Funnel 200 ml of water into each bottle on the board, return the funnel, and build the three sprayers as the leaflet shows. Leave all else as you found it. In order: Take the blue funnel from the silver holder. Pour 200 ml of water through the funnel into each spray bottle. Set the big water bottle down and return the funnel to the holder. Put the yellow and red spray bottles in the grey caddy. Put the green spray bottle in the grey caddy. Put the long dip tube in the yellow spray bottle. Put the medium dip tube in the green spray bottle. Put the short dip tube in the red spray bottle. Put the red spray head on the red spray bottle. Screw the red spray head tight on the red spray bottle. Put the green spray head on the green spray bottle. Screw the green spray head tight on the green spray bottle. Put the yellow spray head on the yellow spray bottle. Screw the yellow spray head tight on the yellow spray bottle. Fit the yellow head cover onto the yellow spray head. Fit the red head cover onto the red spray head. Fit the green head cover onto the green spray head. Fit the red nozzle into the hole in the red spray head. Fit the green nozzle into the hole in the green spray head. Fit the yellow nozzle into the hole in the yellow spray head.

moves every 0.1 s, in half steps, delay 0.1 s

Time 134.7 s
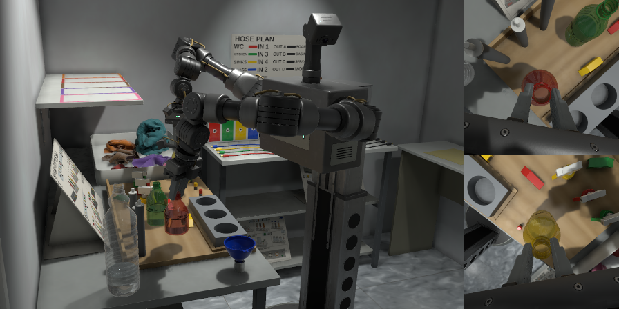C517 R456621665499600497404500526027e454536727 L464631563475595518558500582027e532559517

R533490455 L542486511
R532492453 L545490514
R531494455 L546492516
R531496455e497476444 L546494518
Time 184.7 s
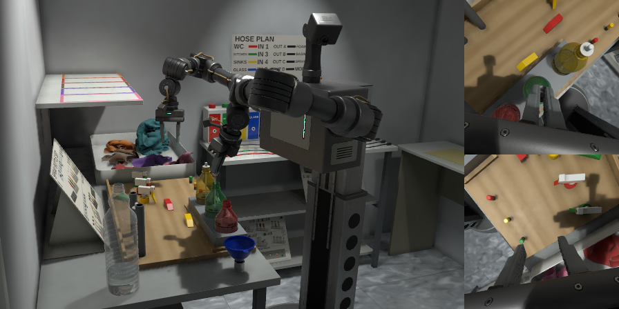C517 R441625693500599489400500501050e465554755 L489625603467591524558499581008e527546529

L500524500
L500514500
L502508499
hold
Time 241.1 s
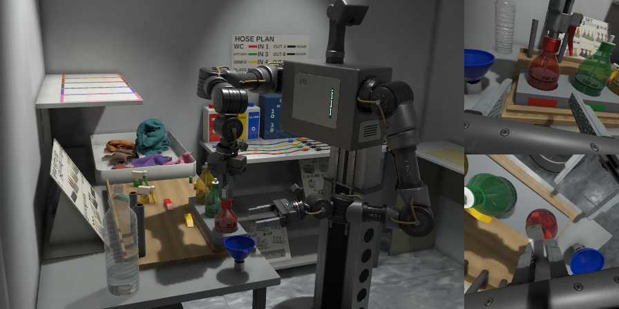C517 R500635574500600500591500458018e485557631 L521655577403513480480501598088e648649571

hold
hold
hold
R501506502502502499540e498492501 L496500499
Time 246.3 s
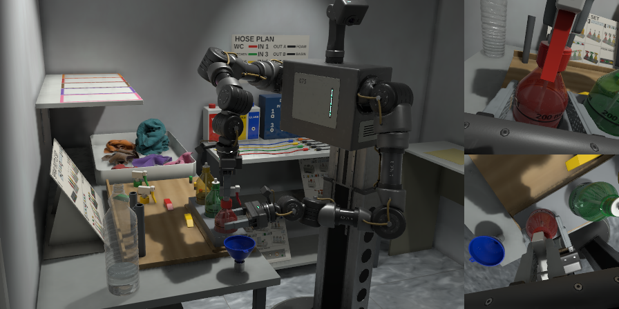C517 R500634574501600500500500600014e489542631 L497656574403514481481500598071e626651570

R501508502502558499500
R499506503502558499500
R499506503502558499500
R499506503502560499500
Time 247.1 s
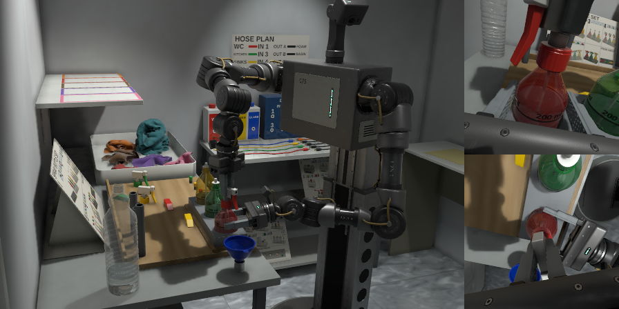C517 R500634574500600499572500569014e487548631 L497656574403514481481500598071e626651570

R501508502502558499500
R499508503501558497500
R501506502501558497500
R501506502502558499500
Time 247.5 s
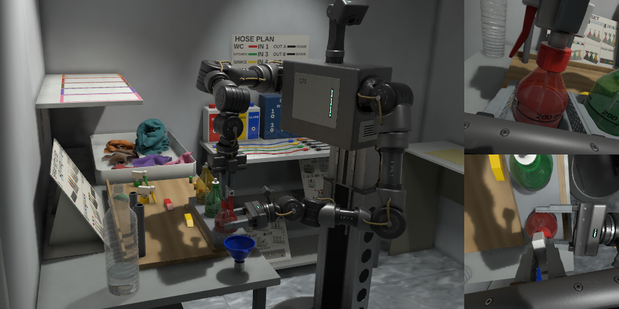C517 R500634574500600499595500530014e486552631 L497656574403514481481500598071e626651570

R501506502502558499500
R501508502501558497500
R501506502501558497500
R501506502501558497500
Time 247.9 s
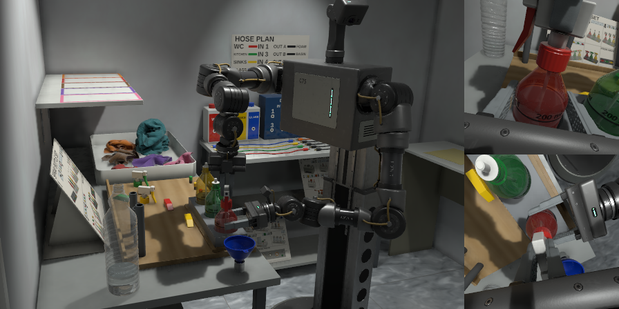C517 R500635574500600499600500495014e486554631 L497656574403514481481500598071e626651570

R501508502501558497500
R501508502501558497500
R501506502501558497500
R501506502501558497500
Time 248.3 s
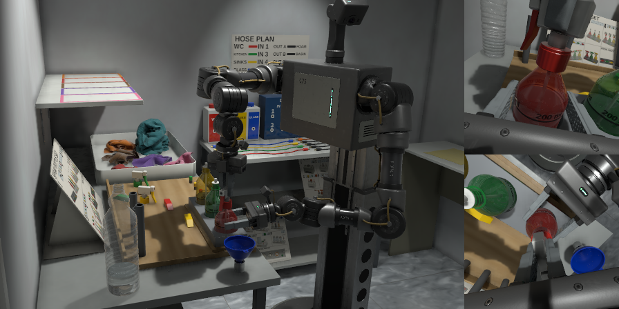C517 R500635574500600500588500452014e486556631 L497656574403514481481500598071e626651570

R501506502501546497500
hold
R501506502501508497500
hold
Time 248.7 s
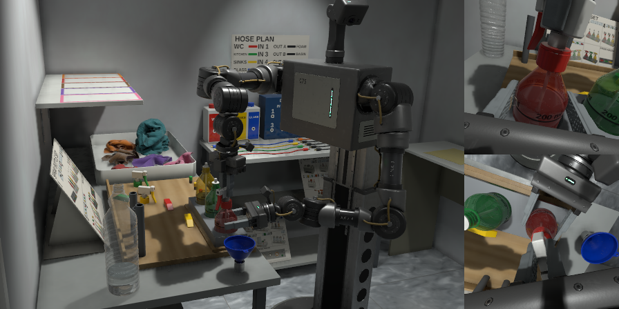C517 R500635574500600500577500436014e486556631 L497656574403514482481500598071e626651569

hold
R501506502501506497500
R501508502501512497500
R501508502501516497500
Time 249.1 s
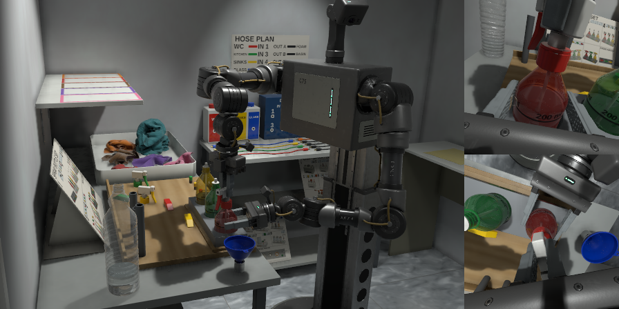C517 R500635574500600500576500435014e486556631 L497656574403514482481500598071e626651569

R501506502501518497500
R501506502501518497500
R501508502501518497500
R501508502501518497500
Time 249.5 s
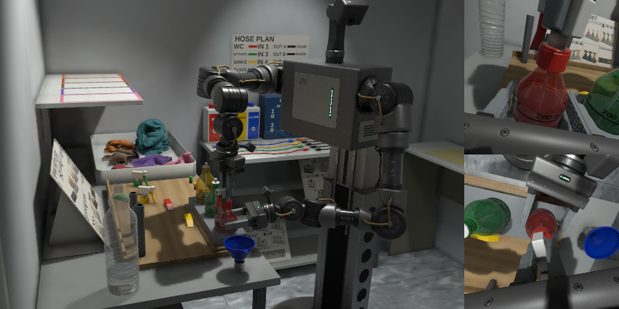C517 R500635574500600500569500428014e486556631 L497656574403514482482500598071e626651569

R501506502501514497500
R500500500500498500500 L500500500500500500500
hold
hold
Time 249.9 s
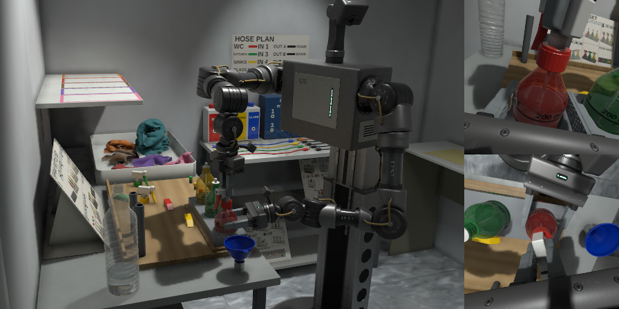C517 R500635574500600499567500426014e485556631 L497656574403514482482500598071e626651569

hold
hold
L500500500500502500517
hold
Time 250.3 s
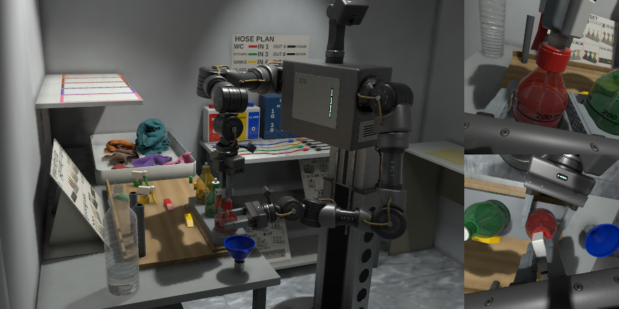C517 R500635574500600500567500426014e486556631 L497656574403514482482500598071e626651569

hold
hold
hold
hold
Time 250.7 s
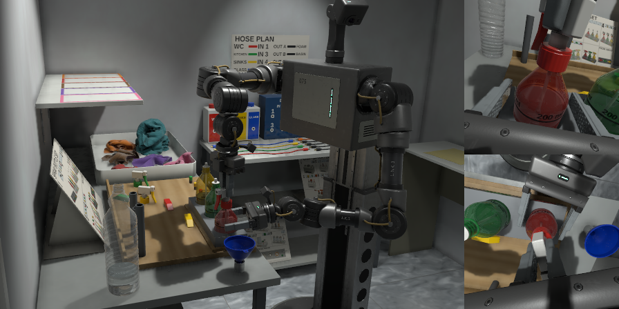C517 R500635574500600500568500426014e486556631 L497656574403514483483500598088e626651569

L503500503
L510500503
R500498500e502488499 L518500504
R500496500e502482499 L527498505
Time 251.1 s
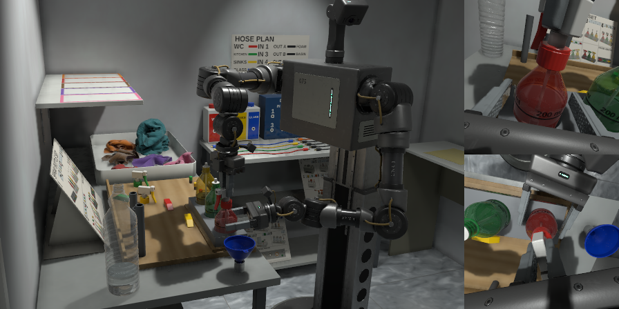C517 R500635574500600500568500426014e486556631 L499656574403514483483500598088e627651569

R500494500500496500500e504480499 L535498509
R502492499500492500500e501480502 L541498509500498500500
R500494500500486500500e503476501 L545498507
R500496500500478500500e504470501 L543496508
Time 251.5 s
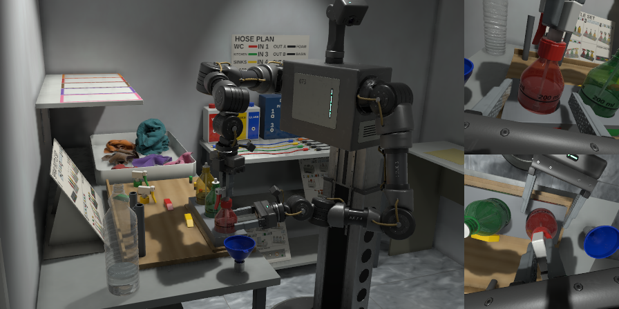C517 R500634574500600500571500430014e486551631 L507656576403515482482500598088e635651569

R500498500500470500500e506468500 L543498508
R500496500500466500500e506468500 L543498508
R500496500500464500500e506476500 L542498511
R501498502498464501500e503484501 L536498513
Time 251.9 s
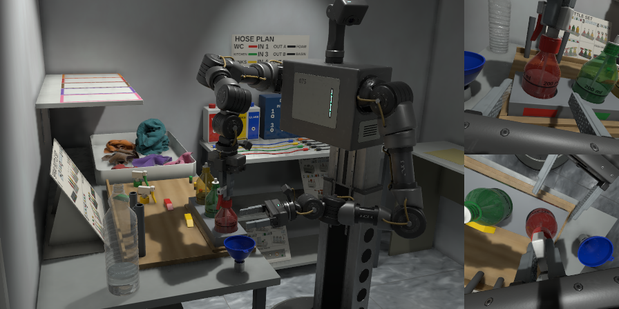C517 R500634574500600500586500448014e488545631 L516655577403515482482500598088e643650570

R501498502500464500500 L526498520
R498496501500464500500 L514496529
R500498500500462500500 L501496538
R500498500498462501500 L490496544500498500500
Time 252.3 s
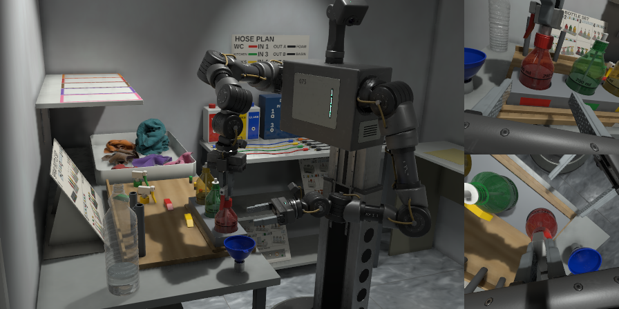C517 R500634574501600500595499469014e488544631 L519655582403514482482500598088e646650573

R501498502500464500500 L483496548
R499498503500464500500 L481496549
R501498502500462500500 L481498547
R500498500500462500500 L481498549
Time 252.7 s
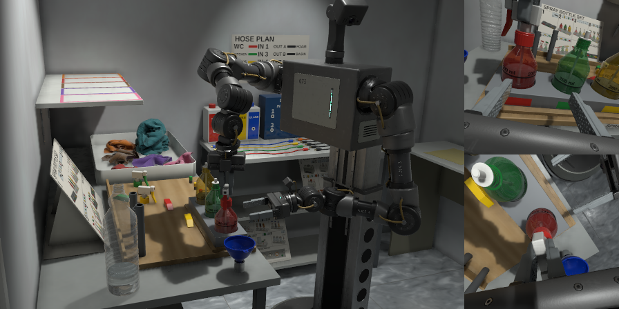C517 R500634574501600500600499498014e488542631 L516654592403514481481500598088e642653585

R500498500500464500500 L483496548
R500498500498464501500 L485496548500498500500
R503498501498466501500 L486496543
R501498502501472502500 L486496539
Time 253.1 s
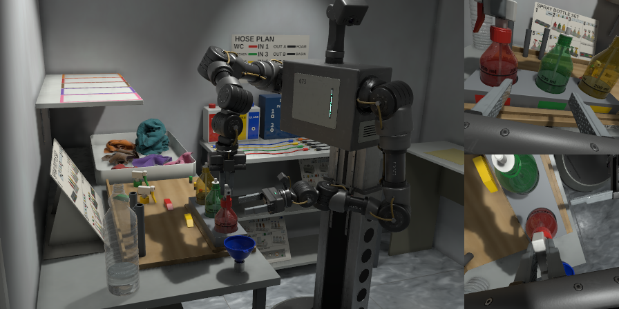C517 R500634574501600499598500521014e489541631 L513654601403515481480500598088e639654592

R501498502500480500500 L488498527
R502498499500486500500 L493500517
hold
hold
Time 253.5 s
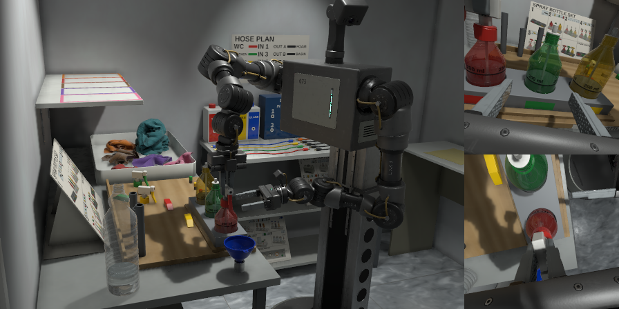C517 R500634574501600500594500534014e489540631 L510653606403514480480500598088e636655599

L501500502
hold
hold
R500500500
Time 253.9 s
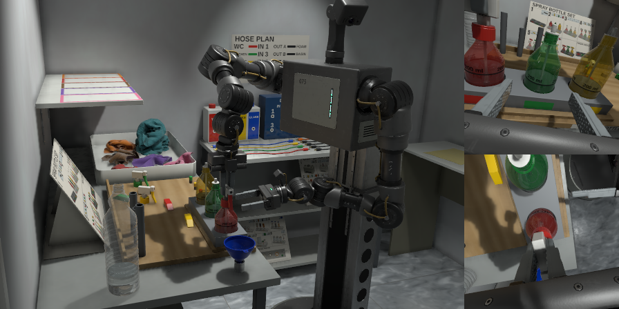C517 R500634574500600500594500534014e489540631 L510653606403514480480500598088e636655599

R500502500
R500504500
R500504500500500500536
hold
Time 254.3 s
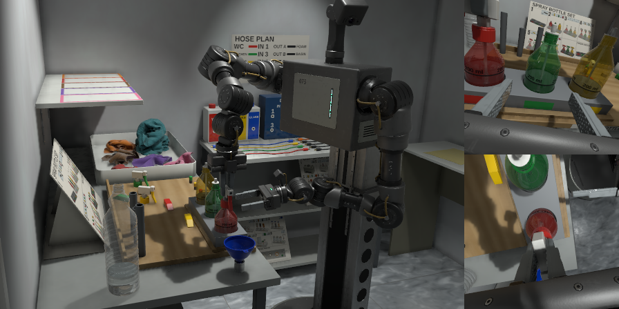C517 R500634574500600500594500534014e489540631 L510653606403514480480500598088e636655599

hold
R501500502
hold
hold
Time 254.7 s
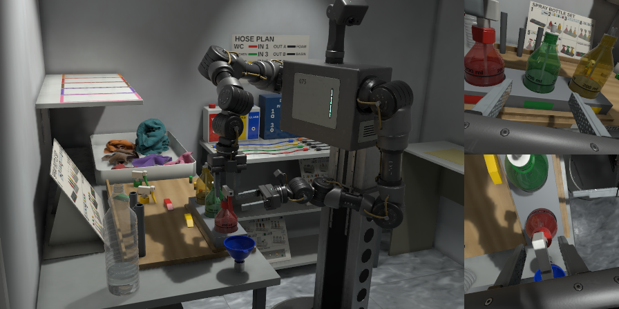C517 R500634574500600500594500534050e489540631 L510653606403514480480500598088e636655599

hold
hold
R500496500
R500492500
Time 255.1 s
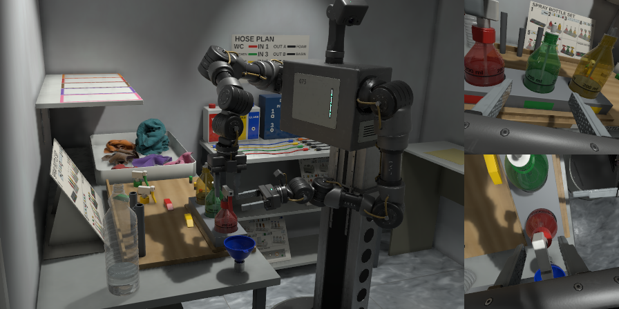C517 R500635574500600500594500534050e489540631 L510653606403514480480500598088e636655599

R500482500
R500474500
R499462503
R496458506500498500500
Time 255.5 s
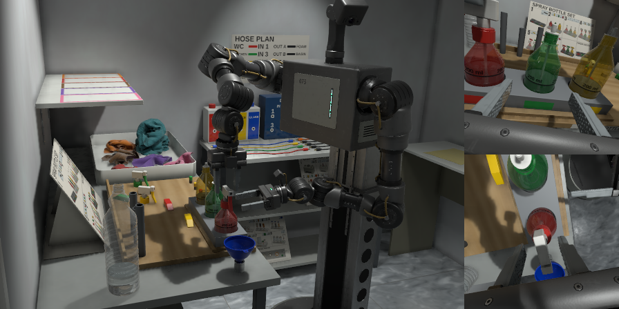C517 R500629574500600500594500534050e489537632 L510653606403514480480500598088e636655599

R488458515503496501500
R481460526503494501500
R475468536504492501500
R465476546505488502500
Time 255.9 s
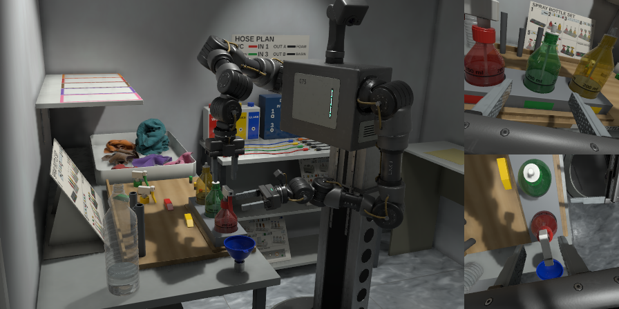C517 R498622578500600501593500537050e488532634 L510653606403514480480500598088e636655599

R458486555505486502500
R454490561505484502500
R451492566508484504500e471476544
R450494569508484504500e474476545
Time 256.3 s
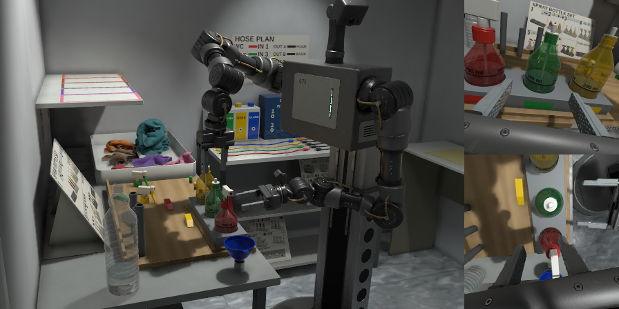C517 R489619589498600504589500546050e482528642 L510653606403514480480500598088e636655599

R453496570508484504500e474480547
R453500570508482504500e474486547 L502500499
R454500569508482506500e477486544
R454500569508482506500e479486543
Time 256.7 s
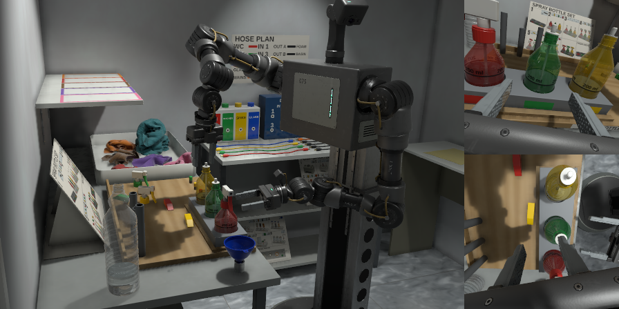C517 R479619603494599508583500556050e477524652 L511653606403514480480500598088e636655599

R456504573509480507500e480488545
R459508576507480508500e481488547
R460508578508480510500
R460508578510480509500
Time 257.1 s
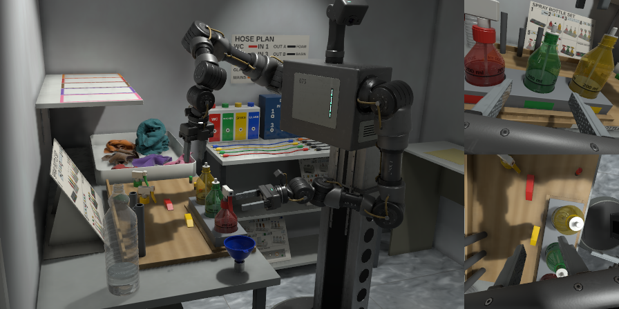C517 R469620620486598513573501569050e471521664 L511653606403514480480500598088e636655599

R460510573509480507500
R459512570507480508500
R458512572507480508500
R458512572509480507500
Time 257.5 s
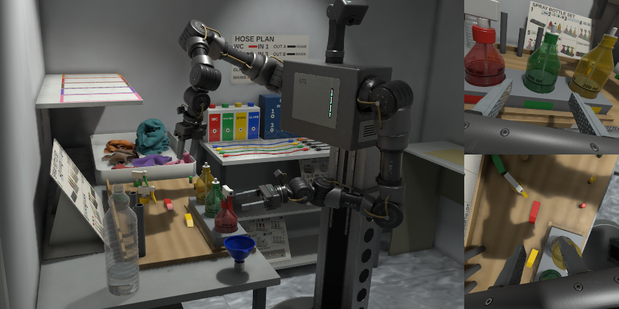C517 R461622635479596515562501578050e467521674 L511653606403514480480500598088e636655599

R458512572509482507500e488498544
R455514571508482510500
R454516567505482509500
R451520566505482509500e472532565
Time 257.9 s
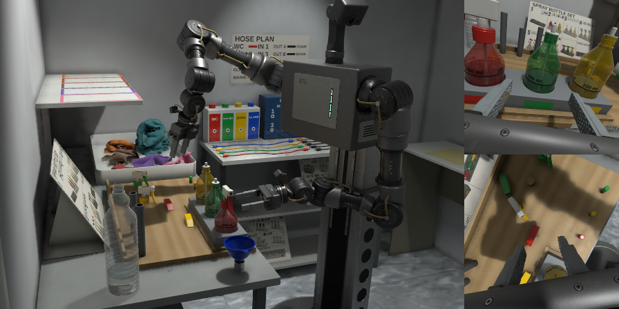C517 R453625647472594517552500585050e465521681 L511653606403514480480500598088e636655599

R448524563505484507500
R445530562505484507500
R444528558503484508500
R447526555503486509500e484544569
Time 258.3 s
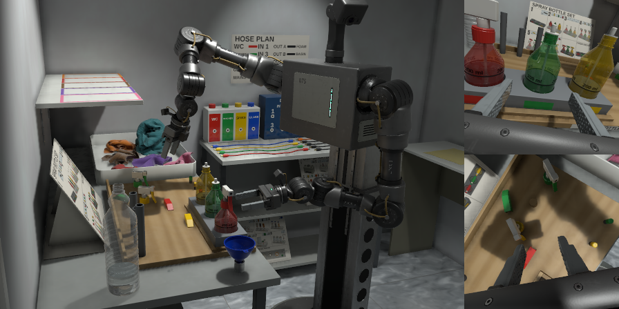C517 R442630660466592516542500591050e460527694 L510653606403514480480500598088e636654599

R447522555503486509500 Le496502495
R448524557503486508500e491546577
R447524559503484508500e495546582
R449528558503486508500e498554585
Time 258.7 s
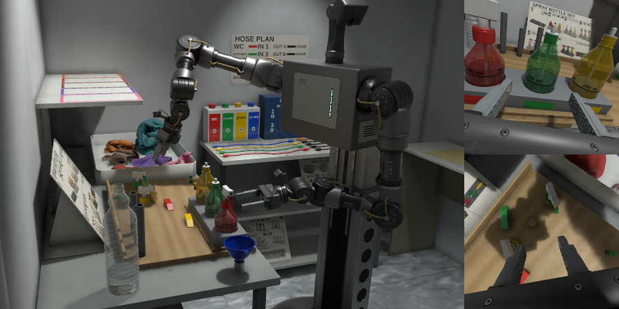C517 R431635671459590514533500595050e458535708 L511653606403515481480500598088e636655598

R450526558501486508500e503550580
R454528555503486508500e506552578
R457530547502488506500e509554567
R459532540502490506500e509556556
